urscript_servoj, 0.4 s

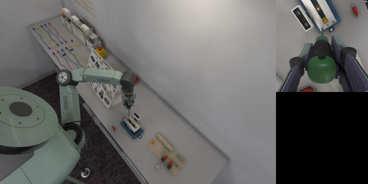R joints -61 115 65 115 57 100 66, 600 -34 232, 1 0 -100, -79 61 0, 30. Torso joints 612. Base. Camera 232 -424 1094, 45 39 -81, 68 -73 3
servoj([-1.0601, 2.0080, 1.1362, 1.9996, 0.9916, 1.7400, 1.1440])
rq_move(191)
set_torso([0.612])
set_base([0.000, 0.000, 0.0000])

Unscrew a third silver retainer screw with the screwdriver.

servoj([-1.0662, 2.0157, 1.1460, 1.9981, 0.9789, 1.7307, 0.2890])
rq_move(254)
set_torso([0.611])
